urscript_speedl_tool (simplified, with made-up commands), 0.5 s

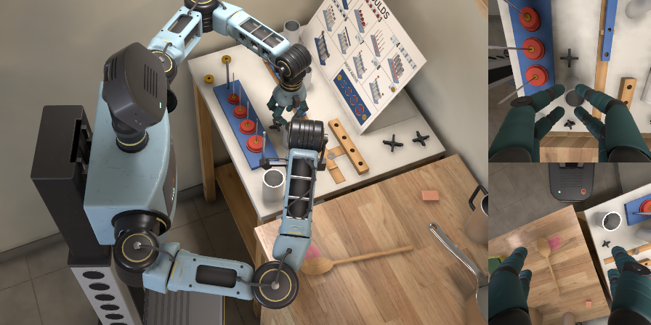R 129 1299 736, 0 100 0, -2 0 100, 112, tips 19 -66 131, 19 66 131, -19 66 131, -19 -66 131. L 122 1422 1041, -1 100 0, 93 1 38, 13, tips 19 15 131, 19 -14 131, -19 -15 131, -19 15 132. Base. Camera 1550, 0 85 53, 100 0 0

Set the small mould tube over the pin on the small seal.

right: speedl(in_tool([0.001, 0.000, 0.000, 0.00, 0.00, 0.00]), a=5)
right: rq_move(0)
right: set_thumb([0.000, 0.000, 0.000])
right: set_index([0.000, 0.000, 0.000])
right: set_middle([0.000, 0.000, 0.000])
right: set_ring([0.000, 0.000, 0.000])
left: speedl(in_tool([-0.010, 0.004, 0.013, 0.00, 0.00, 0.00]), a=5)
left: rq_move(225)
left: set_thumb([0.000, 0.000, 0.000])
left: set_index([0.000, 0.000, 0.000])
left: set_middle([0.000, 0.000, 0.000])
left: set_ring([0.000, 0.000, 0.000])
set_base([0.000, 0.000, 0.000])
